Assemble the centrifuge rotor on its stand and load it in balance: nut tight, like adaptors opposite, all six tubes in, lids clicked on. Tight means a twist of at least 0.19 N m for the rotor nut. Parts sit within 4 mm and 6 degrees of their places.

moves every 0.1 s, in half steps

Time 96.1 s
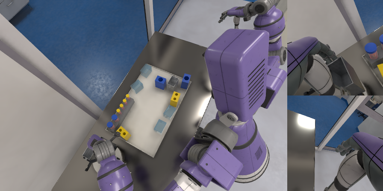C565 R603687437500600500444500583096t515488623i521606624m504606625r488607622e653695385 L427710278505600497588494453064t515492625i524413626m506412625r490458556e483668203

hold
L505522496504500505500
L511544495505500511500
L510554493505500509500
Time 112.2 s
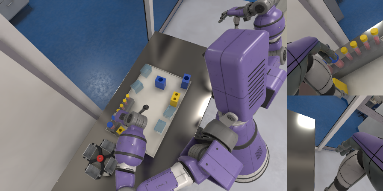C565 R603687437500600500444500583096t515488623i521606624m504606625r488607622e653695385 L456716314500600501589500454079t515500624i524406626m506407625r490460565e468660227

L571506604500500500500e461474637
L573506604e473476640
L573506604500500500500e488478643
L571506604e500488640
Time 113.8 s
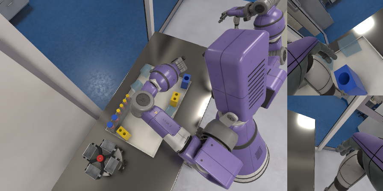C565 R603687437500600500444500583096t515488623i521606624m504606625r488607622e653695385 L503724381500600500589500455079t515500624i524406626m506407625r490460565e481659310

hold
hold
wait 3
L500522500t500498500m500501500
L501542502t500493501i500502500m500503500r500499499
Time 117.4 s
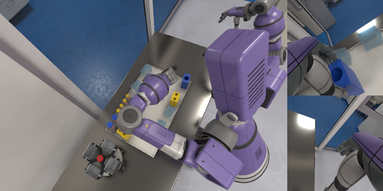C565 R603688437500600500444500583096t515488623i521606624m504606625r488607622e653695385 L489719362500600501589500454056t515491625i524419626m507419625r490459557e469654289

L424468399e464484371
L422464400e474486362
L424468399498502501500e486496362
L427466401e499500363
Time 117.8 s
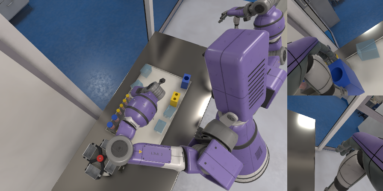C565 R603688437500600500444500583096t515488623i521606624m504606625r488607622e653695385 L472712340500600501589500454056t515491625i524419626m507419625r490458556e463652260

L427464401e510502364
L428466398
L427466394
L427464394
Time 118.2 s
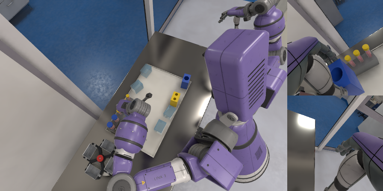C565 R603687437500600500444500583096t515488623i521606624m504606625r488607622e653695385 L456705318500600501588501453056t515491625i524419626m507419625r490458556e467655231

L427466394500502500500
L430468398
L429470396
L428482398
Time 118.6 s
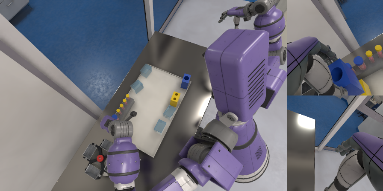C565 R603687437500600500444500583096t515488623i521606624m504606625r488607622e653695385 L441698296500600501588500453056t515491625i524419626m507419625r490458556e477663210

L424492399498500501500
L440502418
L460506441
L481506472
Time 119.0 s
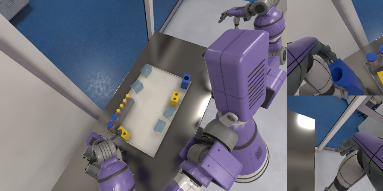C565 R603687437500600500444500583096t515488623i521606624m504606625r488607622e653695385 L428698278500600501588500452056t515491625i524419626m507419625r490458556e485668202

hold
hold
hold
hold
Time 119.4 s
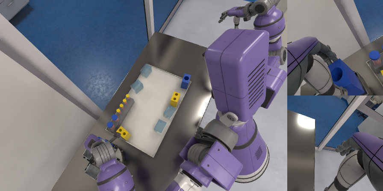C565 R603687437500600500444500583096t515488623i521606624m504606625r488607622e653695385 L427698277500600500588500453056t515491625i524419626m507419625r490458556e485668202

hold
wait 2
L501506502500502500500
L501512502
L501520502500502500500
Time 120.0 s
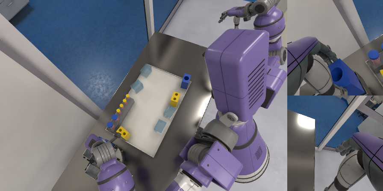C565 R603687437500600500444500583096t515488623i521606624m504606625r488607622e653695385 L427700278500600500588500452056t515491625i524419626m507419625r490458556e485668201

L501526502
L500542500
L498560499
L498566499
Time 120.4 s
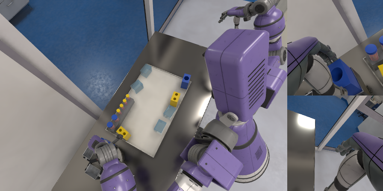C565 R603687437500600500444500583096t515488623i521606624m504606625r488607622e653695385 L427711278500600500587500451056t515491625i524419626m507419625r490458556e486669201

L500566500
L500548500
L500532500
L500512500
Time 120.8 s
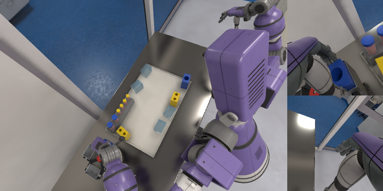C565 R603687437500600500444500583096t515488623i521606624m504606625r488607622e653695385 L427720277500600500587500451056t515491625i524419626m507419625r490458556e487670200

hold
Lt503469494m499515496r500499500
hold
L500500500t502477497i499512499m499511498
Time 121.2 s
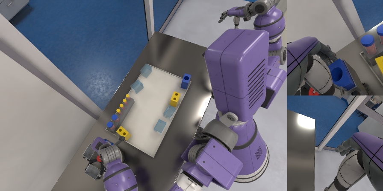C565 R603687437500600500444500583096t515488623i521606624m504606625r488607622e653695385 L427720278500600500587500451056t516491624i524419626m506419625r490457556e487670200

Lt500492500i500504500m500504500
L500498500t499500500i500499500m500499500r500501500
L500496500t500501500i500499500m500499500
L501492502t500501500i500498500m500498500
L502470506500496500500t500502500i500498500m500498500
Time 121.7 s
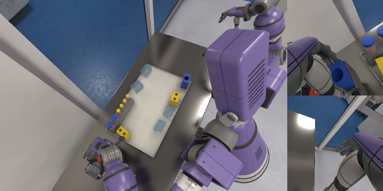C565 R603687437500600500444500583096t515488623i521606624m504606625r488607622e653695385 L427719278500600500587500452061t515494625i524417626m507417626r490458556e487670200

L507452508500490500500t500505500i500494500m500493500r500500501
L516452520500470500500t500506500i500493500m500492500r500501505
L524464531499448498500t500503500r500502506
L528480538499434498500t500500499r500502506
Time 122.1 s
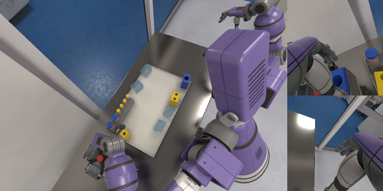C565 R603687437500600501444500583096t515488623i521606624m504606625r488607622e653695385 L430710282500600501596500471074t515499625i524410626m507409626r490459560e482668204

L529494535498430501500t500499500r500501505
L529502533498428501500t500499500
L528504531498426501500e445474583
L528508531499428498500e452472591
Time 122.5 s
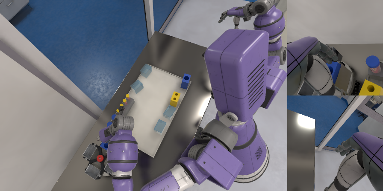C565 R603688437500600500444500583096t515488623i521606624m504606625r488607622e653695385 L437710290500600500595500530073t515497624i524410626m507409626r490460565e471663219

L526516532498428501500r500500501
L526536532498432501500e464490590
L528558531498440499500e472490588
L521558523499456498500e483488563
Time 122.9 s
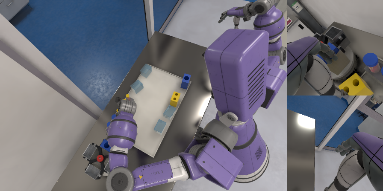C565 R603688437500600500444500583096t515488623i521606624m504606625r488607622e653695385 L442717295500600500574500567073t515497624i524410626m507409626r490460566e464660238

L513552515500474500500e490500543
L506534507500488500500
hold
hold
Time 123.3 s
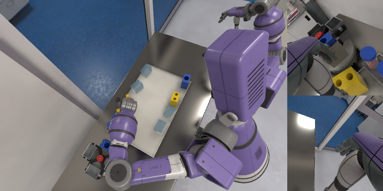C565 R603687437500600500444500583096t515488623i521606624m504606625r488607622e653695385 L444724297500600500565500576073t515497624i524410626m507409626r490460566e463661244

hold
L502508501t500497500i500501500m500503500
L503518503t500495500i500503500m500505500
L503524503t500495500
